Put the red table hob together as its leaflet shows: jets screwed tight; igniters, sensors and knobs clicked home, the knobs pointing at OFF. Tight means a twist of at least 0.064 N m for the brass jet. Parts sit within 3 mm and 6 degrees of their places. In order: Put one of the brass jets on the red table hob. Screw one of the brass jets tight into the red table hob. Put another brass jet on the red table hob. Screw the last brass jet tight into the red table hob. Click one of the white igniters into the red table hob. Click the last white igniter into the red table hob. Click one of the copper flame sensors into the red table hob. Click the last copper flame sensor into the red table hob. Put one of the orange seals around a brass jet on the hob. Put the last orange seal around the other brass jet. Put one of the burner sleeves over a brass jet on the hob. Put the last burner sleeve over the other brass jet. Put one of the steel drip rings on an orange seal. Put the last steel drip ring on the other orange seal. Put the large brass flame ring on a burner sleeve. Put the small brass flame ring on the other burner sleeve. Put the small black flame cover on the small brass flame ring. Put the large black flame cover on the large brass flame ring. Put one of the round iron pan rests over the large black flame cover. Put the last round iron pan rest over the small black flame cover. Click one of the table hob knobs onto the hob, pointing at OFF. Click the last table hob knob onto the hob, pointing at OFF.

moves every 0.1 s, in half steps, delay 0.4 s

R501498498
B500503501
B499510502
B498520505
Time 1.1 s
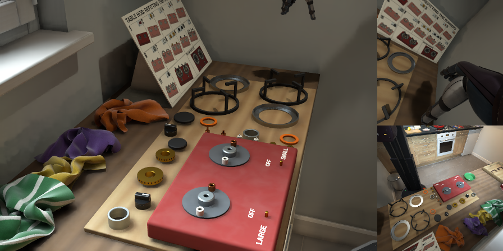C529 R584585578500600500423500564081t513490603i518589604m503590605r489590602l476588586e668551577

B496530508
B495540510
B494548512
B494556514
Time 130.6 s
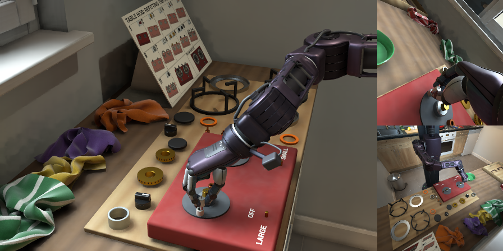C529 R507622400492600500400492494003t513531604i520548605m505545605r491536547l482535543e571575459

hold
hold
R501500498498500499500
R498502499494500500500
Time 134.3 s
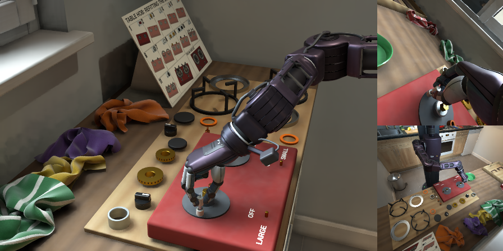C529 R506622401492600495401491495003t513531604i520548605m505545605r491536547l482535542e572577461

R500500500
hold
R502504501
R502508501
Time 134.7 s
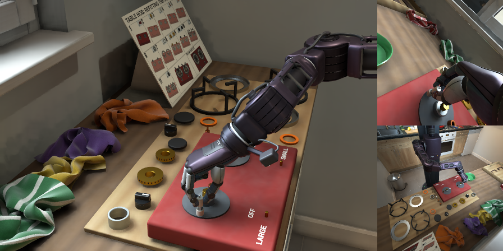C529 R506623401492600495401491495003t512531604i520548605m505545605r491536547l482535543e572577461

R502510501
R500508500
R500508500
R499510502
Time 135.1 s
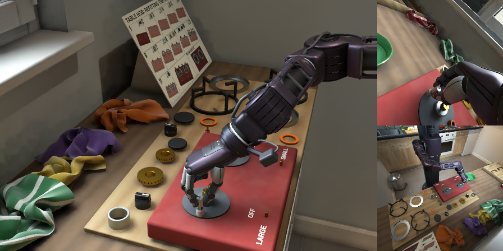C529 R506623401492600495401491495003t512531604i520548605m505545605r491536547l482535543e572577461

hold
hold
hold
R499506502t500506498i499496499m500498499
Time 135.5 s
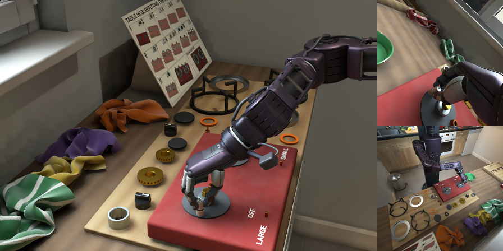C529 R506625401491599495401491495003t512531604i520548605m505545605r491536547l482535542e572578461

R499504502t499500500i500499500m500501500
Rt500498500i500502500m500503500
R499500502t500496500i500504500m500505500
R500484500t500491500i500509500m500512501r500500501l500500501
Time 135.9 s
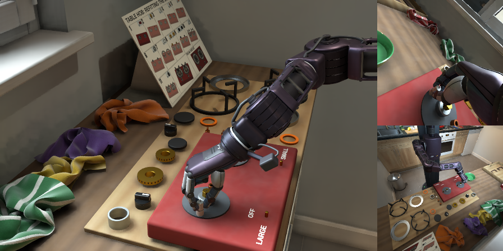C529 R506625401491599495401491495003t512531604i520548605m505544605r491536547l482535542e572578461

R502464501t500498500i500502500m500504501r500500503l500498502
R507454511t500494500i500506500m500508500r500498505l500498504
R512458529500502500500t500496500m500505500r500499503l500499503
R521472559501506498500r500498503e523478553
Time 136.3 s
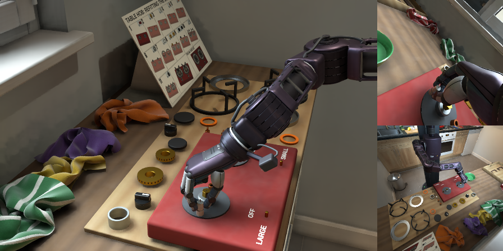C529 R506625401492600495401491495008t512528604i520551606m505547604r491536547l482535542e572579461

R529486587501510496500r500499504l501500501e534486570
R535496606501514496500l501500501e547492582
R540500611501516496500r500500502l500500501e554494582
R539500613501518496500r500500501l500500501e557492577
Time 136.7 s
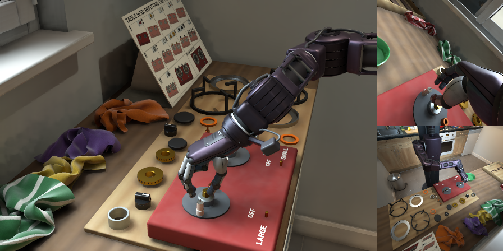C529 R507618404492600495400491495022t512522604i520557606m505556605r492535551l482533546e573575464

R539500609502518494500l500500501
R534500610504518495500l500500501
R533504607504518495500l500500501
R532506609502520494500l500500501
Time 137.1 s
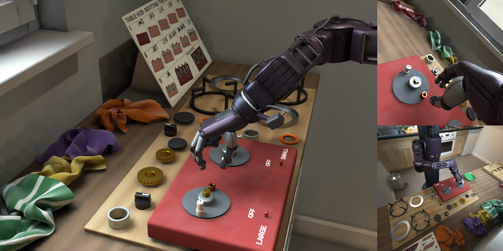C529 R513616423493600496400493504026t512520604i520559606m505559605r492534555l482533547e581573478

R535510608502520494500l501500501e566494550
R535520606502518494500l501500501
R535532601504514495500
R532540592503512497500l500500501
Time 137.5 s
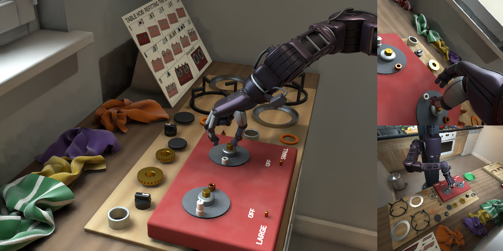C529 R520617445495600498401496516026t512520604i520559606m505559605r492534555l482533548e593572491

R526542577503510497500
R518536554501506498500
R511528531
R506516514500502500500
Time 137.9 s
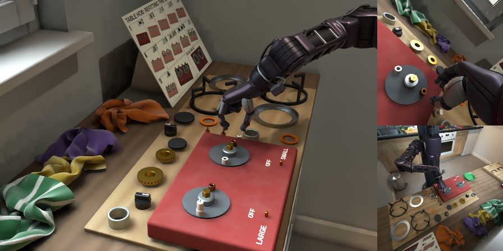C529 R527620466499600499404499528026t512520604i520559606m505559605r492534555l482533549e606572500

hold
R501500498
hold
hold
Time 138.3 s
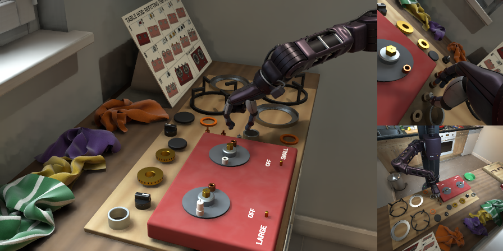C529 R532628478500600500405500532026t512520604i520559606m505559605r492534555l482533550e613576503

hold
hold
R499498496
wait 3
R501510498
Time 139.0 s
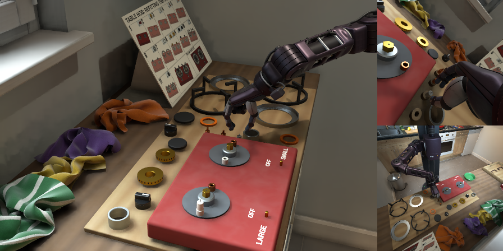C529 R532629479500600500405500533026t512520604i520559606m505559605r492534555l482533550e614576503

R501520498
R501528498e497510497
R500526500e500504500
R500520500502500501500e500504500
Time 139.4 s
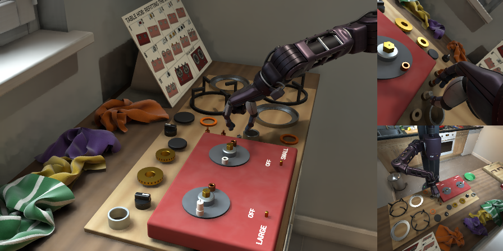C529 R532629479500600500405500533026t512520604i520559606m505559605r492534555l482533550e614576503

R500514500e499510497
R501508498e499508497
hold
R501502496
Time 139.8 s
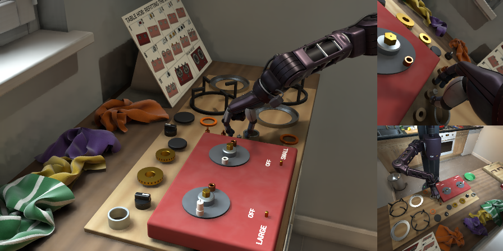C529 R532634479500600500405500533026t512520604i520559606m505559605r492534555l482533550e613578503

hold
Rt500505500i500494500m500495500
hold
Ri500494500m500495500
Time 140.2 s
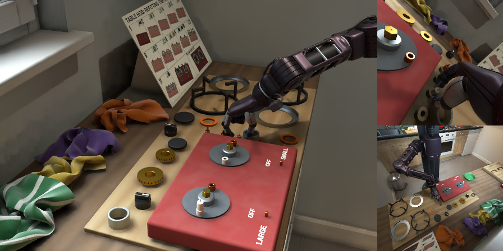C529 R532636479500600500405500533026t512520604i520559606m505559605r492534555l482533550e613579503

Rt500504500i500493500m500495500
Rt500503500i500494500m500495500
Rt500504500i500493500m500495500
Rt500504500i499493500m500495500
Rt500504500i499494499m500495500
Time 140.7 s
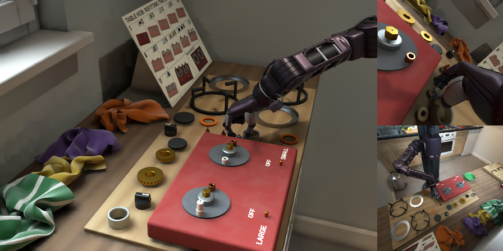C529 R532636479500600500405500533016t512525604i520553606m505554605r492534555l482533550e613579503

Rt500499500i499498499m500494500
Rt501503499i499495498m500499499
Rt501509497i499494498m500498498r500500499l500500499
Rt502513496i499494498m500498498r500500497l500500498
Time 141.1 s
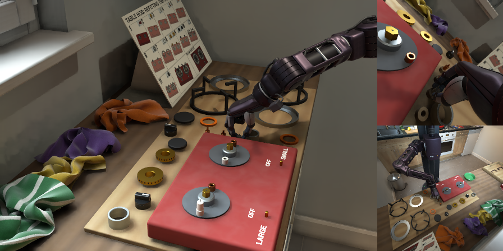C529 R532636479500600500405500533007t512527605i520546607m505548606r492534555l482533550e613579503

Rl501500498
Rm499496498l501500498
Rt502510497i498494498r500500498l501501498
Rr500500498
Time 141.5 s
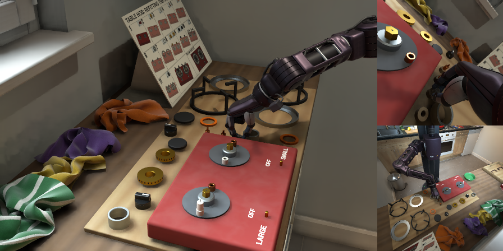C529 R532636479500600500405500533005t512527604i520544606m505546605r492534555l482533550e613579503

hold
Ri498493498r500500498l500500498
Rt502510497r500500498
Rt502511497r500500498l500500498
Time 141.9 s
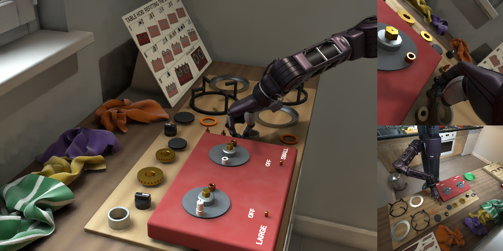C529 R532636479500600500405500533004t512529604i521544606m505546605r492534552l483533547e613579503

Rm500495498r500501498l500500498
R501494498
R501480498t502512496l500501499
R499462496r500501499
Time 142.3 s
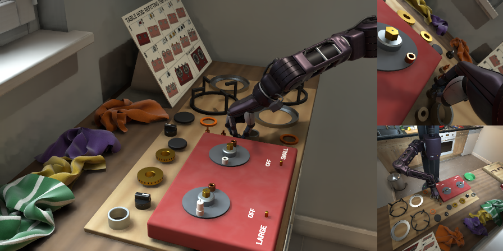C529 R532636479500600500405500533004t512529604i520544606m505546605r492534550l482534545e613579503

R497442482i498493497m500495497
R492428466
R487430448501500503500
R481442433501500504500e461472483
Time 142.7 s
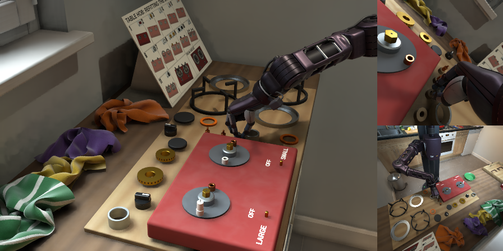C529 R531633479500600500405500533003t512529604i520544606m505546605r492535548l482534543e613579503

R477452419501500504500t502510497i498494498m500496498r499501499e449462475
R474458405503500505500t502509497
R472470399502500507500
R472484399502500507500
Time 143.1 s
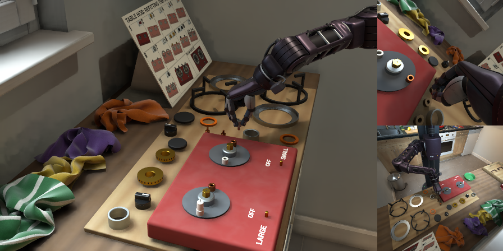C529 R530621472499600501406499533003t512529604i520544606m505546605r492535547l482535543e610573502

R476504410503500505500
R481522427503500505500
R488532452
R494530473
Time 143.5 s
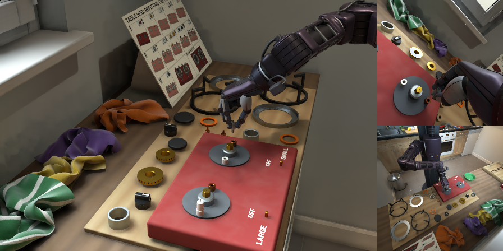C529 R524614454495600502406494533004t512529604i520544606m505546605r491536547l482535543e598568496

R499518489
hold
hold
R501498498
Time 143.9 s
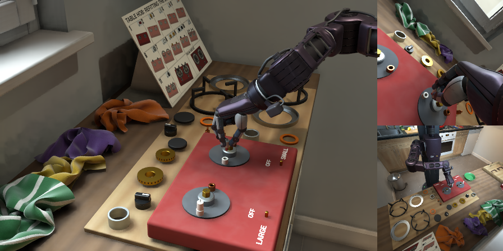C529 R520618442492600503406492533003t512529604i520544606m505546605r491536547l482535543e589571487

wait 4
R501500498
R499502497e498490499
R499506497e498488499
R501508498e498486499
R501510498e497490497
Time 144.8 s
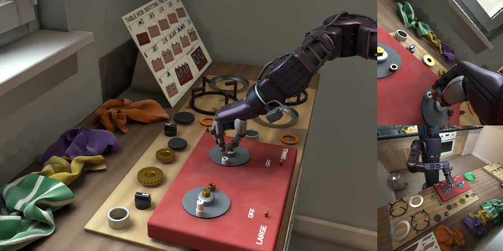C529 R520619441492600503406492533003t512529604i520544606m505546605r491536547l482535543e588573486

R501510498e497490497
R501510498e497490497
R501512498e497492497
R501512498e497492497
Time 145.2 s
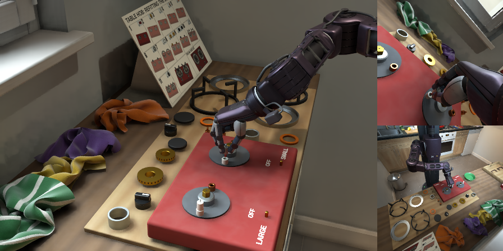C529 R520621441492600503406492533003t512529604i520544606m505546605r491536547l482535543e588571486

R501508498e497490497
R501508498e497490497
R503510499e495490496
R503510499e499492497
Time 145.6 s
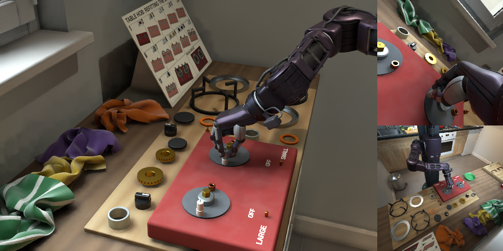C529 R520623442492600503406492533003t512529604i520544606m505546605r491536547l482535543e587569486

R501508498t503511497i498493497m500495498e498498499
Rt503512497i498492497e500502500
Rt503512496m500494497
Rt503513496
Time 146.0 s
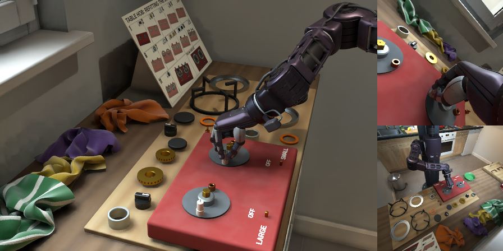C529 R520624442492600503406491533003t512529604i520544606m505546605r491536547l482535543e587567485

R501508498t502509497i498494498m500496498
R501506498t501503499i499498499m500498499
R501504498t500499500i500501500m500501500
Rt500497500i500503500m500503500
R501502498t500495500i500505500m500505500
R501488498t500489500i500515499m500511500r500499503l500500501e499478497
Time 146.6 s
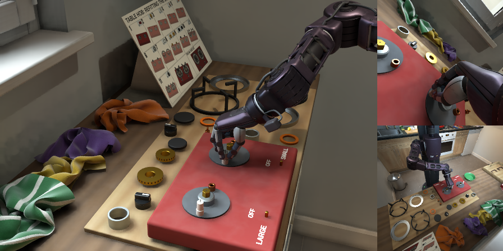C529 R520624442492600503406491533003t512529604i521543606m505546605r491536547l482535543e587566485

R502470501t500493500i500516499m500510500l500498505e501458498
R501460509500498500500t500497500i499509499m500506500r500498506l500499503e509452505
R503462524501494498500t501500500i499503500m500503500r500500504
R503472549499488497500r500500503l501499502
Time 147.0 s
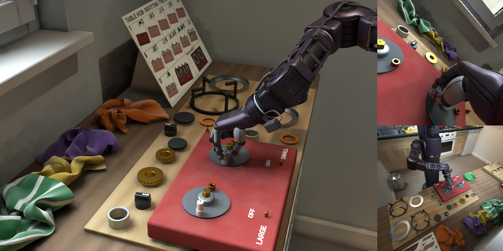C529 R520625442492600503406492533009t512526604i521546606m505549605r491536547l482535543e587566485

R504484573499482496500r500500502l501499503
R502502591500474494500
R501518597500468494500r500500502
R502530597500466494500l500500501e551506537
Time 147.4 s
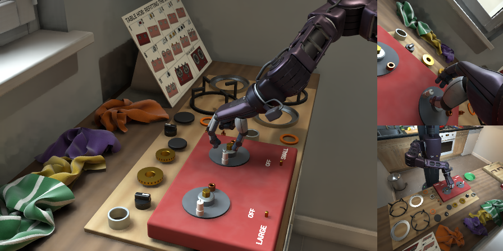C529 R520619444492600503405492531026t512520604i520559605m505558605r491534552l481534546e588559486

R505536596500468494500r500500501
R504534585499474496500
R504532573499480496500
R502526553501488498500
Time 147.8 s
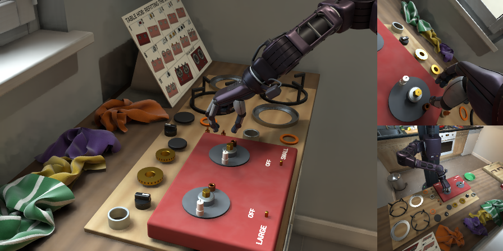C529 R521618460496600501401496515027t513520604i520559605m505559605r491534554l482533549e599558495

R500520532
R500512513500498500500
hold
hold
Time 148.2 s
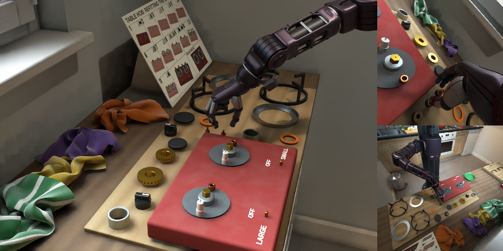C529 R522625478500600500400500497027t513520604i520559605m505559605r491534555l482532550e606561500

hold
R501510498
R501522498503500499500
R501530496
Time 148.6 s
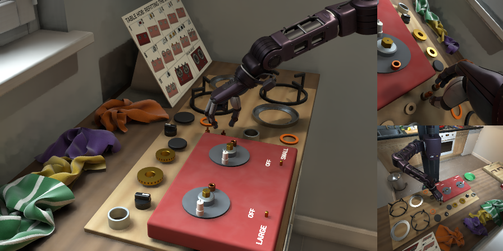C529 R522628482500600500400500494027t513520604i520559605m505559605r491534555l482532550e607563500

R501528496
R501522496
R501516498
R501510498
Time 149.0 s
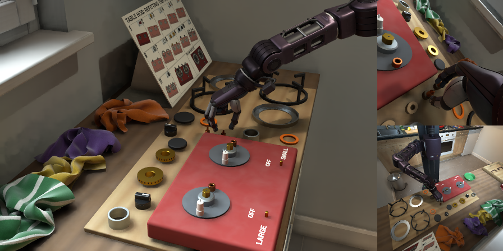C529 R522631482500600500400500494027t513520604i520559605m505559605r491534555l482532550e606564500

hold
R501502496
Rm500500501
Rt500504500i500495500m500496500
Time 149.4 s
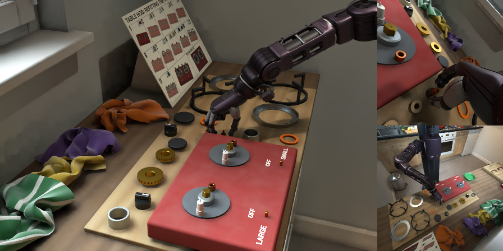C529 R522635482500600501400500494027t513520604i520559605m505559605r491534555l482532550e605567500

Rm500496500
Rt500504500i500495500m500495500
Rt500504500i500495500m500496500
Ri500495500m500495500
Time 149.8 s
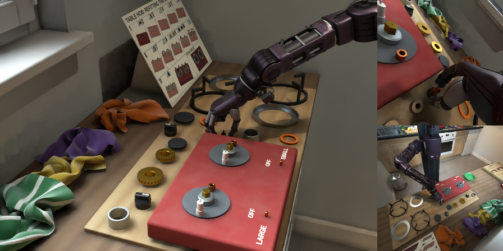C529 R522636482500600501400500494027t513520604i520559605m505559605r491534555l482532550e605567500

Rt500503500i500495500m500495500
Rt500503500i500494500m500495500
Rt500504500i500495500m500495500
Ri500494500m500495500
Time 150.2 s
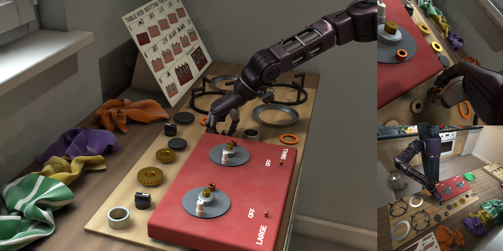C529 R522636482500600501400500494015t513525604i520553605m505553605r491534555l482532550e605567500

Rt500499500i500499499m500495500
Rt500503499i499497499m500499499
Rt500509497i499496498m500498498r500500499l501501499
Rt501514496i499495498m500497498r500500497l501500498
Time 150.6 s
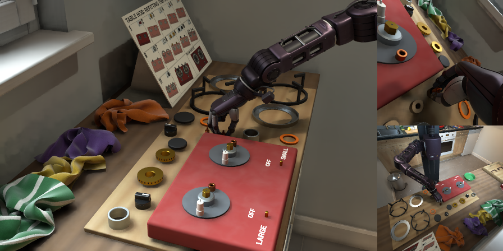C529 R522636482500600501400500494007t513528605i520547606m505548605r491534555l482532550e605567500

Rt501510497m500497498
Rm499496498l501500498
Rr500500498l501500498
Rr500500498
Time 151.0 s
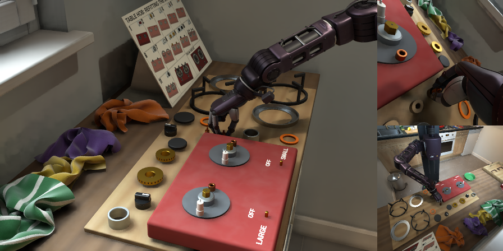C529 R522636482500600501400500494005t513528604i520546605m506546605r491534555l482533549e605567500

Rt502509497i498495498m500495498r500500498l500500498
R501498498i498494498r500500498l500500498
R500494500r500500498
R501480498t501510497r500501498l500501498
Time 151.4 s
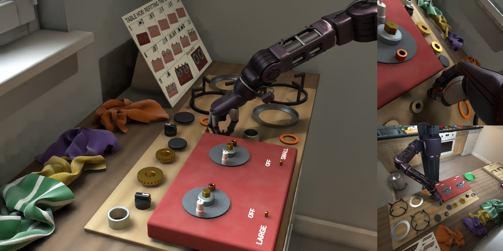C529 R522636482500600501400500494004t512529604i521546605m505547605r491534552l483533547e605567500

R500462494r500501498e504474501
R498440479e503460499
R496426461499500502500r500501498l500501499
R492432441
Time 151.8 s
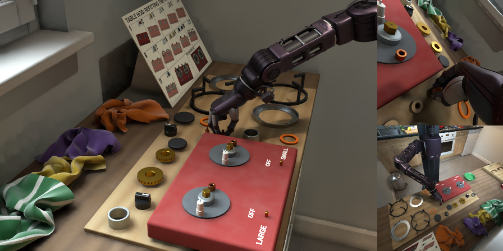C529 R522635482500600501400501494004t513529604i520546605m505546605r492534550l482533545e605567500

R488444425499500502500t502512496i498493497m500495497
R487460410501500503500l500501500
R487466397501500504500r500501500
R487470391501500504500
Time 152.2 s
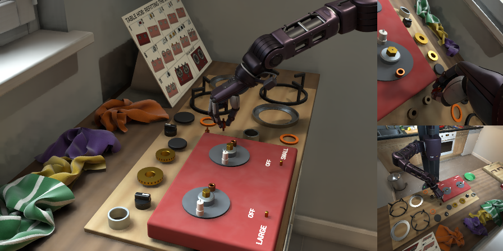C529 R521624478500600500400500494004t513529604i520546605m505546605r492535548l482534543e606561500

R485474388498500506500e453482462
R485482388e446488453
R486494386498498506500e445494449
R483508388
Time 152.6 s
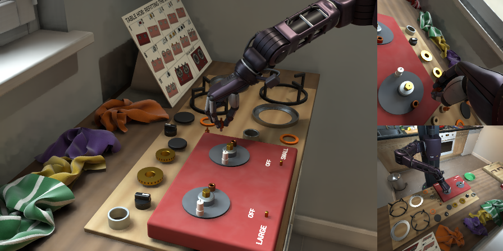C529 R518616460498600501400498494004t513529604i520546605m506546605r492536547l482535543e600556495

R482518391500500506500
R485522403
R490520419
R495518444
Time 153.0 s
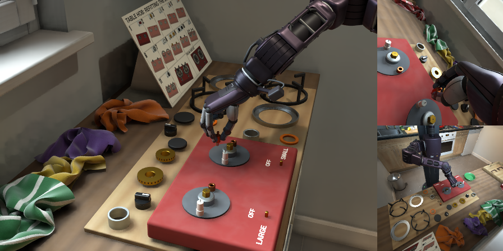C529 R515614438494600500400494494004t513529604i520546605m506546605r492536547l482535543e590554487

R500518468
R502512486499500502500
hold
hold
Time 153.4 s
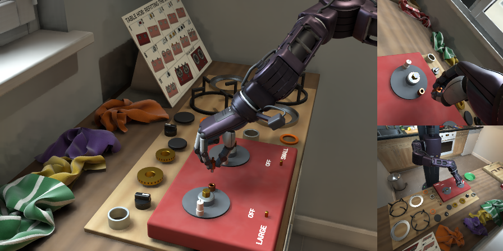C529 R512618421492600500400493494004t513529604i520546605m506546605r492536547l482535543e580557476

hold
R501500498
hold
R500502500
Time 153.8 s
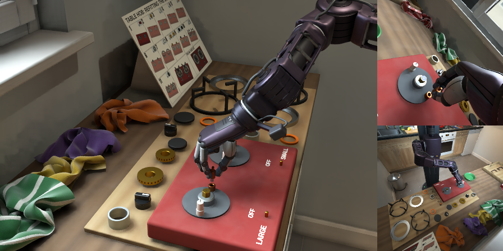C529 R512620418492600500401492494004t513529604i520546605m506546605r492536547l482535543e578560473

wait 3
R503500497
R506502496
R508506496
R505508497
R503510499e499498497
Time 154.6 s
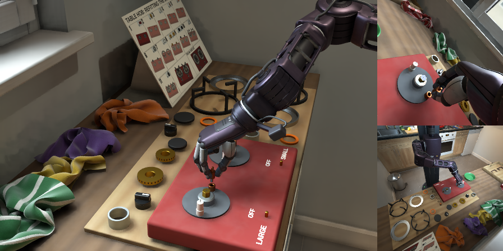C529 R512620418492600500401492494004t513529604i520546605m506546605r492536547l482535543e578560473

R499510497t503512496i499494498m499494497e499500497
R499510496
R501512496
R501516498
